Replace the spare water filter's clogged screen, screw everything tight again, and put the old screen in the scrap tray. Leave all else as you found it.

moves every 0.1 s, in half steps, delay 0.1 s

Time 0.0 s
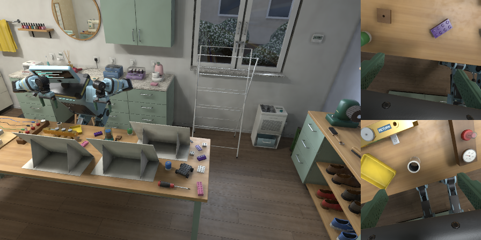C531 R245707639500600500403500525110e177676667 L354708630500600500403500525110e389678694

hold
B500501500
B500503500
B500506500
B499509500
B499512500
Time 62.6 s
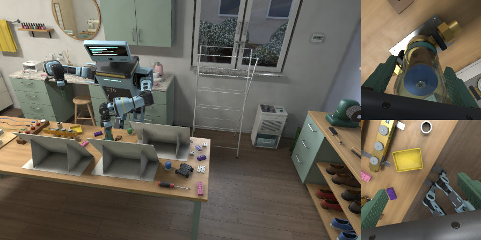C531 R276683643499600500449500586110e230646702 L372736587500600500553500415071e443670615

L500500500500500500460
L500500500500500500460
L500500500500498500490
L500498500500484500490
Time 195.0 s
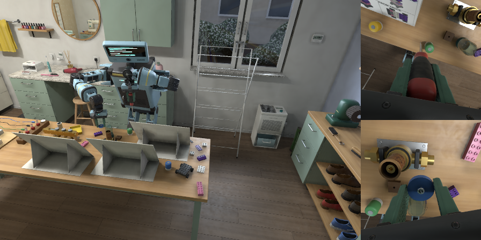C531 R356722594500600500401500488039e304652649 L415676613500600501400500503029e489641616

R455536517500522500500
R459538517500522500500
R459540517500522500500
R457540519500524500500e471510518
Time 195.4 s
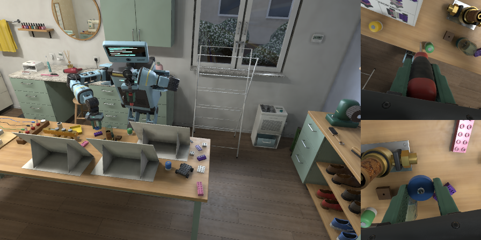C531 R348729597500600500400500503039e298655652 L415676613500600501400500503029e489641616

R459538519500524500500
R459536517500522500500
R464544515500516500500
R473546510500512500500
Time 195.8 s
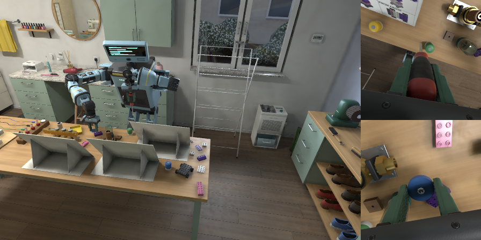C531 R339738601500600500402500520039e292658656 L415676613500600501400500503029e489641616

R485552505
R490556502
R496552501
R498544500
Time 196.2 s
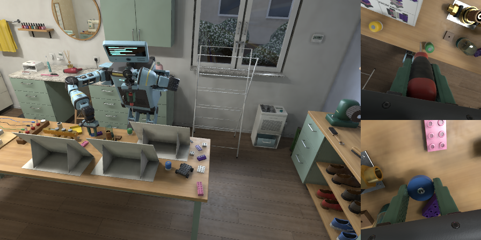C531 R336749602500600500403500523039e290664657 L415676613500600501400500503029e489641616

R498534502
R498522502
R500512502
hold
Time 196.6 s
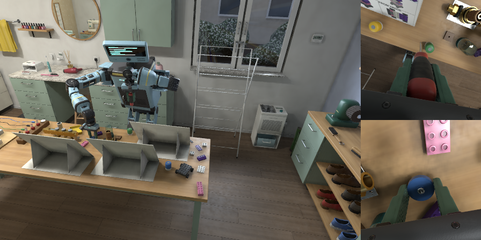C531 R336755602500600500403500523039e291668656 L415676613500600501400500503029e489641616

hold
hold
R500504500
R500510500
R500514500
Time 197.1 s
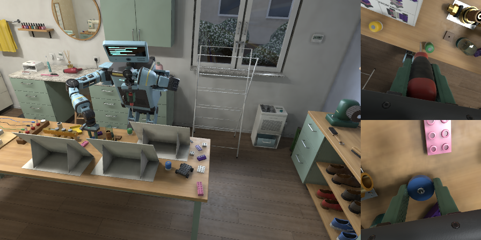C531 R336757603500600500403500523039e291669656 L415676613500600501400500503029e489641616

R500512498
R500510500
R500508500
R500506500
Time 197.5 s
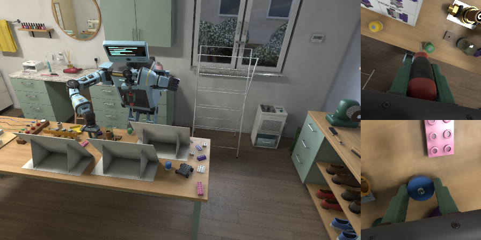C531 R336759602500600500403500523039e291670656 L415676613500600501400500503029e489641616

R500504500e503496495
R500502500
hold
hold
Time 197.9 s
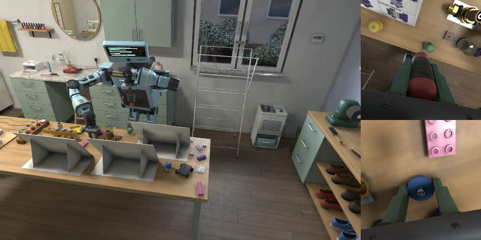C531 R336760602500600500403500523039e292670655 L415676613500600501400500503029e489642616

hold
R500502500500500500518 L500500500
hold
hold
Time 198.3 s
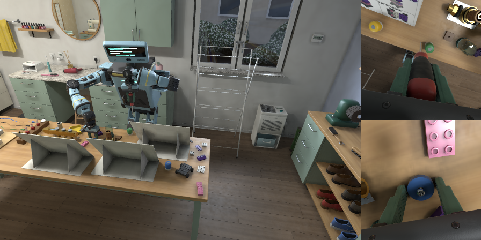C531 R336760602500600500403500523053e292670655 L415676613500600501400500503029e489641616

hold
R500496500
R500484500
R500468500
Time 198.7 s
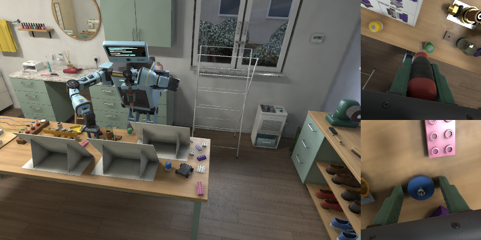C531 R336758602500600500403500523057e292669656 L415676613500600501400500503029e489641616

R498452500
R498442500
R504436499
R513436495
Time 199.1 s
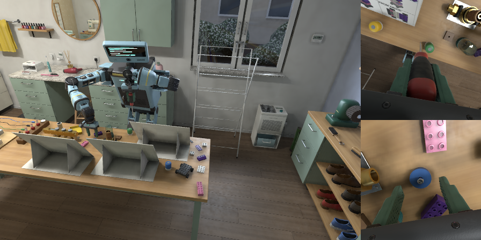C531 R336747602500600500403500523057e290663657 L415676613500600501400500503029e489641616

R525438491500498500500
R534442487
R536444485500498502500e527468484
R537442482500496500500
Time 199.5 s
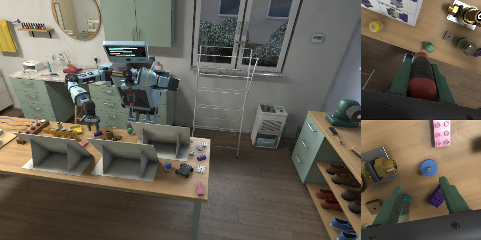C531 R341735600500600500402500522057e291658656 L415676613501600501400500503029e489641616

R539448482
R545460481502496500500
R553472479
R560480475500496500500
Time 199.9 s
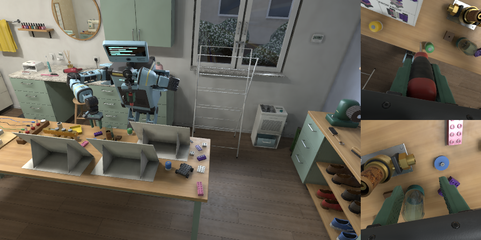C531 R350725596500600500402500519057e298653652 L415676613501600501400501503029e489641616

R564488475500496500500
R562490475500496500500
R560496475498496500500
R556506476498496500500
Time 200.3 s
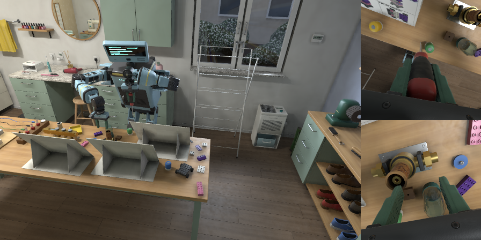C531 R364722591500600500401500517057e310653646 L415676613501600501400500503029e489641616

R543528483e545514483
R529548490500498500503
R513554495
R506550499500500500495
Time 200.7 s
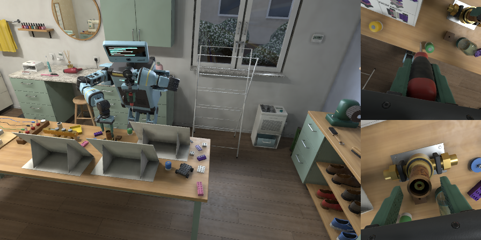C531 R372731587499600501401499515060e320658642 L415676613500600501400500503029e489641616

R500538500
R500528502
R500514500
hold
